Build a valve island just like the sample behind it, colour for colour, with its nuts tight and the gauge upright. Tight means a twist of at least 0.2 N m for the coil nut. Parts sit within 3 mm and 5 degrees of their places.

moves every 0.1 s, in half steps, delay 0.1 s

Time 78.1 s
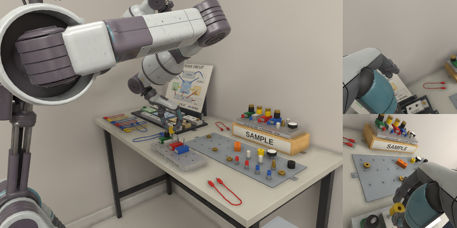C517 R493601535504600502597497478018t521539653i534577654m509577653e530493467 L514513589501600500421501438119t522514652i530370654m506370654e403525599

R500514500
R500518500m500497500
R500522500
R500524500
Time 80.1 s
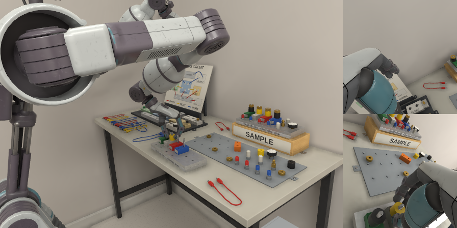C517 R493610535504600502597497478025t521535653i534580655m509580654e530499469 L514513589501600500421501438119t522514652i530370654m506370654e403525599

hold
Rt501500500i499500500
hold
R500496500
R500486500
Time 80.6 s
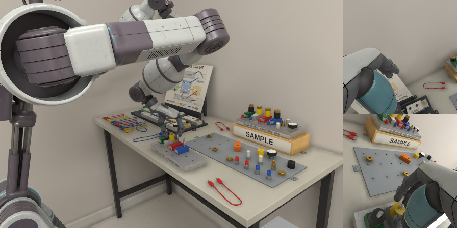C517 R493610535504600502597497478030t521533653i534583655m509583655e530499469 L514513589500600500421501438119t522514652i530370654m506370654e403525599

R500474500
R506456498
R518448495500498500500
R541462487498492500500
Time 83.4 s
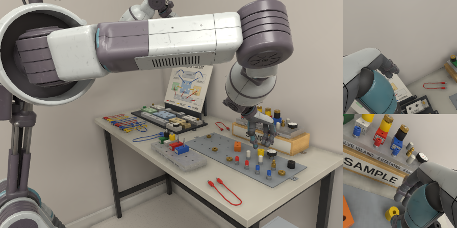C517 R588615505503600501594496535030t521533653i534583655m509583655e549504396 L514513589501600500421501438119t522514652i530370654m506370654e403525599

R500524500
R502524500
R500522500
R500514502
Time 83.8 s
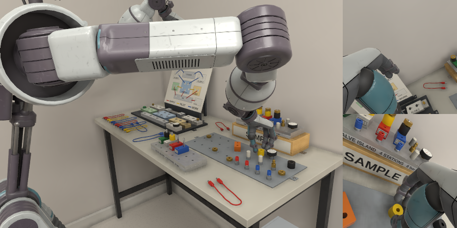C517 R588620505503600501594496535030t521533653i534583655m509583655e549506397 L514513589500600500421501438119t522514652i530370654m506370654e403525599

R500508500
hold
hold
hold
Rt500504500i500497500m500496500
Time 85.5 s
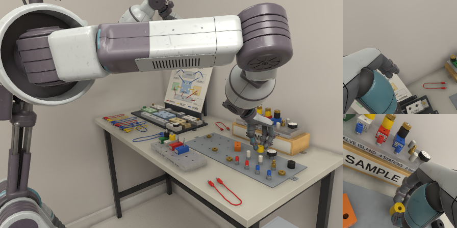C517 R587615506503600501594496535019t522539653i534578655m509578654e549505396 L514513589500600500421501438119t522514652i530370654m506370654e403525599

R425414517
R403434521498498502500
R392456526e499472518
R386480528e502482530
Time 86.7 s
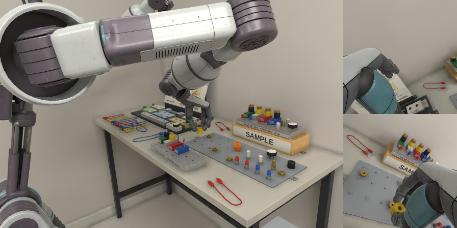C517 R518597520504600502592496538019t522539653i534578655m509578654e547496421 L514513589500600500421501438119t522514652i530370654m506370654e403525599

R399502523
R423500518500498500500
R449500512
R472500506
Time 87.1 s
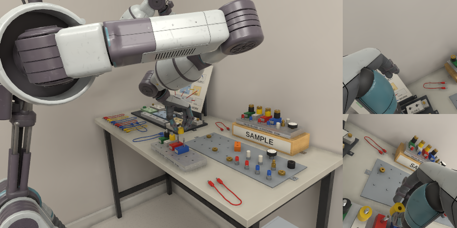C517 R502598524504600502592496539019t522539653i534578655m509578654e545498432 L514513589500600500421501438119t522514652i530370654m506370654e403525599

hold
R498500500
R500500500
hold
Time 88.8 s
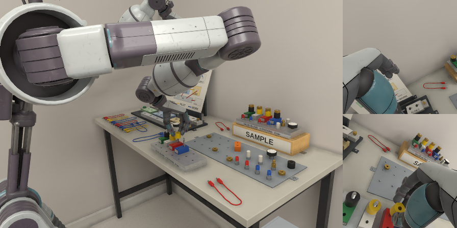C517 R499604524504600504592495539019t522539653i534578655m509578654e545502436 L514513589501600500421501438119t522514652i530370654m506370654e403525599

R500522500
R500522498
R500518498
R500512500
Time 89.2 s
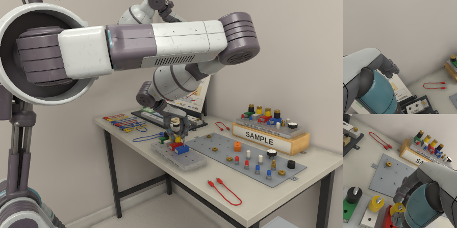C517 R499608524504600504592495539019t522539653i534578655m509578654e545506437 L514513589500600500421501438119t522514652i530370654m506370654e403525599

R500506500
hold
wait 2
Rt500504499i500497499m500498499
Rt501500500i500500501m500499500
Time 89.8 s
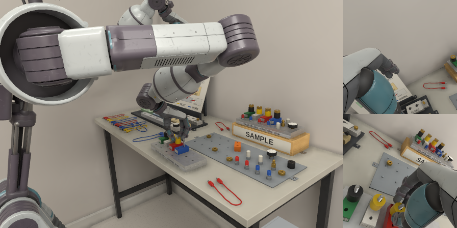C517 R499610524504600504592495539019t522539653i534578655m509578654e544507437 L514513589500600500421501438119t522514652i530370654m506370654e403525599

Rt500499500i500501500m500501500
hold
Rt500499500i500501499m500501500
Rt500499500i500501500m500502500
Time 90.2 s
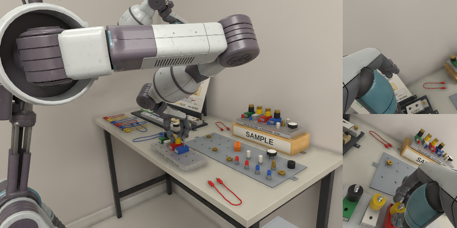C517 R499610524504600504592495539022t522537653i534579655m509579654e544507437 L514513589500600500421501438119t522514652i530370654m506370654e403525599

Rt500496500i500504500m500504500
hold
Rm500502500
hold
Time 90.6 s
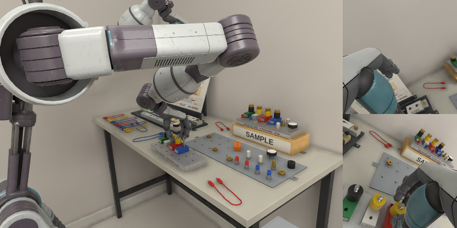C517 R499610524504600504592495539030t522533653i534583655m509583654e544507437 L514513589501600500421501438119t522514652i530370654m506370654e403525599

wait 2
R500492500
R500478500t500499500
R504462498
R512448495
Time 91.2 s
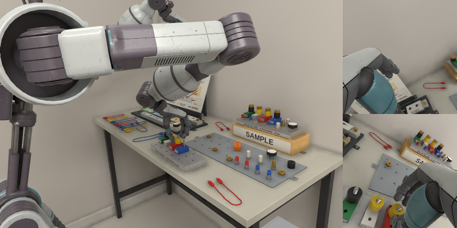C517 R500607524504600504592495539030t522533653i534583655m509583654e545506437 L514513589501600500421501438119t522514652i530370654m506370654e403525599

R529454486
R556472474
R583492460500502500500e514476417
R603498455500502500500
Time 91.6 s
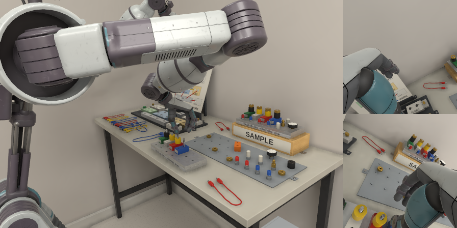C517 R508599520504600504592495539030t522533653i534583655m509583654e546499428 L513513589501600500421501438119t522514652i530370654m506370654e403525599

R611500450
R615500448498502500500
R612500446e501488400
R613500448500502500500e497488402
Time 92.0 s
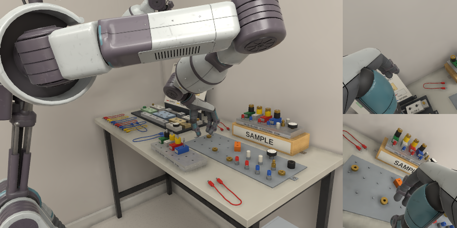C517 R535599508504600503593496538030t522533653i534583655m509583654e549495401 L514513589501600500421501438119t522514652i530370654m506370654e403525599

R613498448e492494412
R615498448500502500500e490500415
R613500448e488524415
R613502448500502500500e488528421
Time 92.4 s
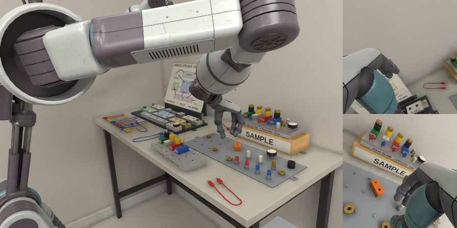C517 R556599499503600502593496537030t522533653i534584655m509583654e547494387 L514513589501600500421501438119t522514652i530370654m506370654e403525599

R615502448e487514435
R615502448500502498500
R613508448500502498500
R611526448500502500500
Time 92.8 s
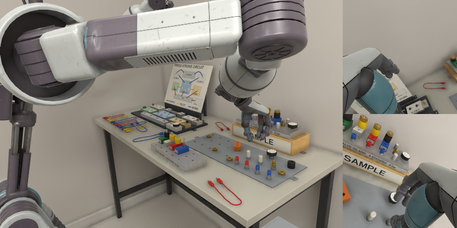C517 R580599488503600502593496536030t522533653i534584655m509583654e545498373 L514513589501600500421501438119t522514652i530370654m506370654e403525599

R607548450500502500500e496540478
R601564453
R581564460500502498500
R554544476
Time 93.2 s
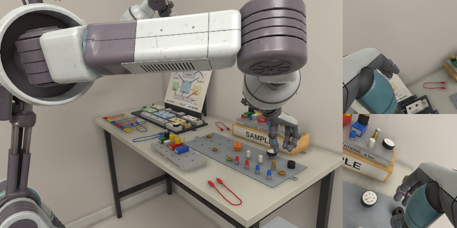C517 R604611477502600501594497535030t522533653i534584655m509583654e544505369 L514513589500600500421501438119t522514652i530370654m506370654e403525599

R527524490
R508512495
R500502500
hold
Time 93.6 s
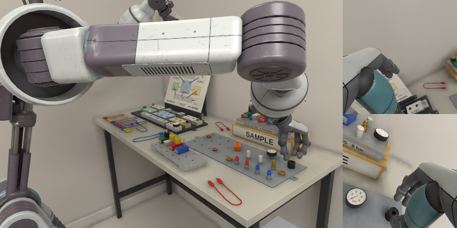C517 R608615475503600501594496535030t522533653i534584655m509583654e544507369 L514513589501600500421501438119t522514652i530370654m506370654e403525599

hold
hold
hold
hold
R500508500
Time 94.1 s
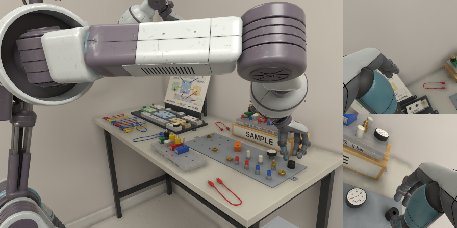C517 R608615475503600501594496535030t522533653i534584655m509583654e544507369 L514513589500600500421501438119t522514652i530370654m506370654e403525599

R500516500
R500524500
R502526500
R500524500
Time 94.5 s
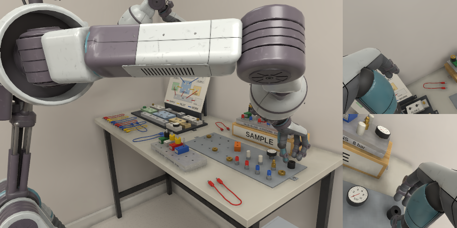C517 R608618475503600501594496535030t522533653i534584655m509583654e545509370 L514513589501600500421501438119t522514652i530370654m506370654e403525599

R500516500
hold
R500502500
hold
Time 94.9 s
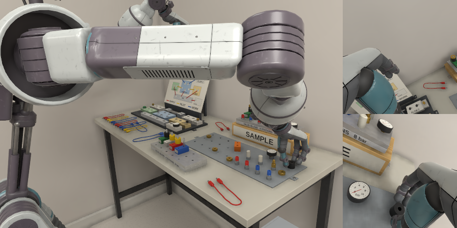C517 R608621475503600501594496534030t522533653i534584655m509583654e545510371 L514513589501600500421501438119t522514652i530370654m506370654e403525599

hold
Rt500502500i500498500m500498500
Rt500505500i500495500m500495500
Ri500495500
Rt500504500i500494500m500495500
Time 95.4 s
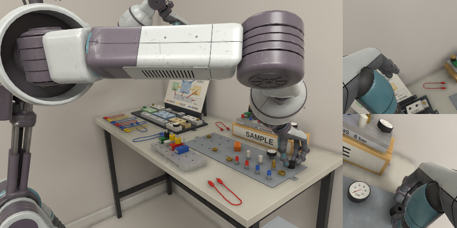C517 R608621475503600501594496534024t522535653i534580655m509580654e545510371 L514513589500600500421501438119t522514652i530370654m506370654e403525599

Rt500504500i500494500m500495500
Rt500499500i500494500m499500500
Rt500504499i499499499m500499499
Rt500508497i499498498m500498498
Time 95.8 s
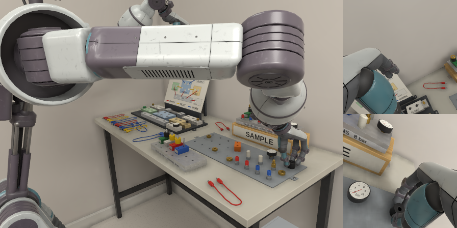C517 R608621475504600502594496534021t522536654i534575655m509578655e545510371 L514513589501600500421501438119t522514652i530370654m506370654e403525599

R500498500t501511497m500496498
R500486500t501507498m500497499
R496468502i499496499
R482440507
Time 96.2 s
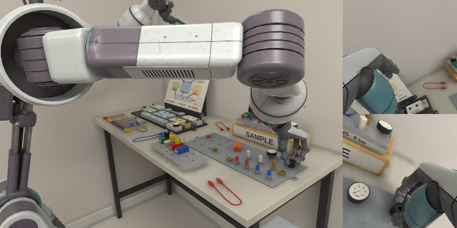C517 R608618476504600502594496534019t522538653i534577654m509578654e545509370 L514513589500600500421501438119t522514652i530370654m506370654e403525599

R463418515t500507499m500496499e493460480
R436410527
R410418536498498502500t500509498
R393450542498498502500t501510497i499495499m499495498
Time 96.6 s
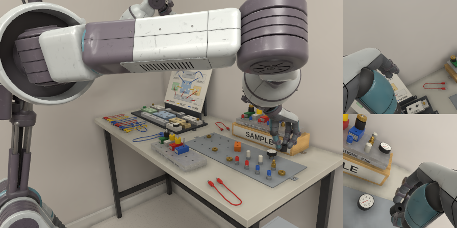C517 R595601480504600502594496535019t522538653i534577654m509577654e543502366 L514513589500600500421501438119t522514652i530370654m506370654e403525599

R389474544e505488516
R387492546498498502500e510492529
R385498546e513496537
R383500546500498502500e513500545
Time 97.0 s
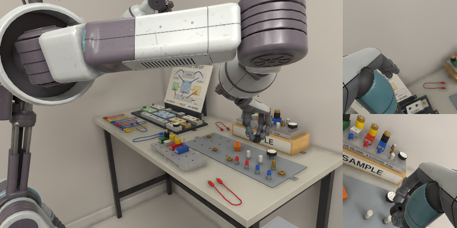C517 R574598488503600501593496536018t522538653i534577655m508577654e544500369 L514513589500600500421500438119t522514652i530370654m506370654e403525599

R383498544500498500500e512500553
R383500544e513502565
R383502546498496502500e513502571
R385504546e514506579
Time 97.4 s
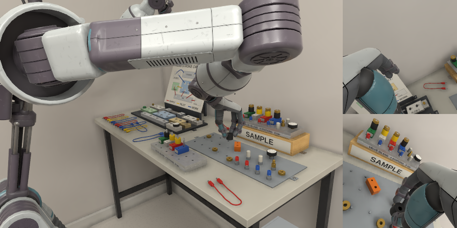C517 R549597498504600502593496537018t522538653i534577655m508577654e546501380 L514512589501600500421501438119t522514652i530370654m506370654e403524599

R387500546e512506585
R387500544500498500500e509508594
R387500544e505510598
R395500542e501512598
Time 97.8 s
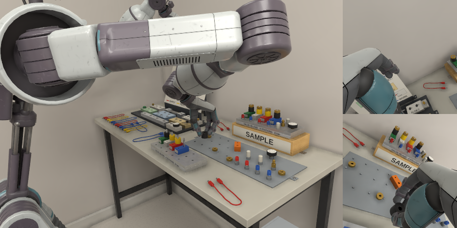C517 R525598507504600502592496538018t522538653i534577655m508577654e549502397 L514513589500600500421500438119t522514652i530370654m506370654e403525599

R406500537e498510590
R432502525498498502500
R459500515
R482500507t500509498
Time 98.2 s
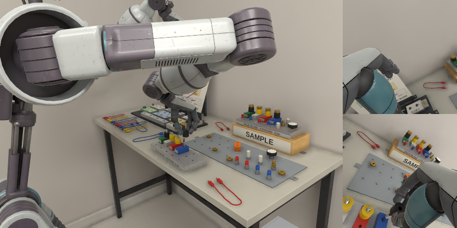C517 R508598513503600501592497539018t522538653i534577655m508577654e549505416 L514513589500600500421500438119t522514652i530370654m506370654e403525599

hold
hold
hold
hold
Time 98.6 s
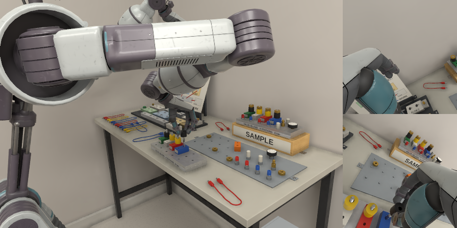C517 R506598514503600501592497539018t522538653i534577655m508577654e548505418 L514513589500600500421501438119t522514652i530370654m506370654e403525599

R498504500500500498500
R496506498500500496500
R496506498
R498504500
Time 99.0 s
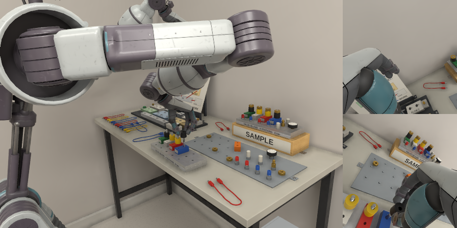C517 R506599514505600501592495539018t522538653i534577655m508577654e548506419 L514513589500600500421501438119t522514652i530370654m506370654e403525599

R500504500
hold
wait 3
R500502502
R500504502
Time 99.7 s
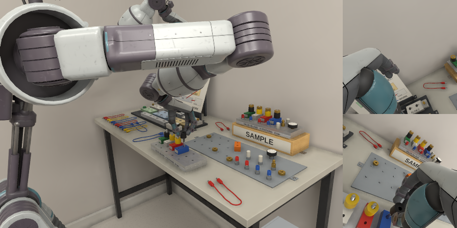C517 R506599514505600501592495539018t522538653i534577655m508577654e548506420 L514513589501600500421501438119t522514652i530370654m506370654e403525599

R500506500
R502506500
R502508500
R500510500
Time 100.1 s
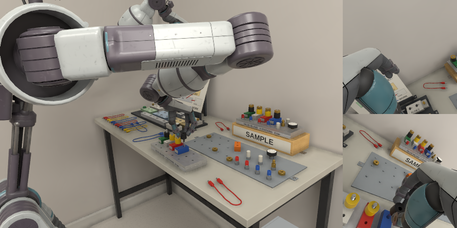C517 R506600514505600501592495539018t522538653i534577655m508577654e548507420 L514513589500600500421501438119t522514652i530370654m506370654e403525599

R498516500
R498520500
R500522500
R500524500
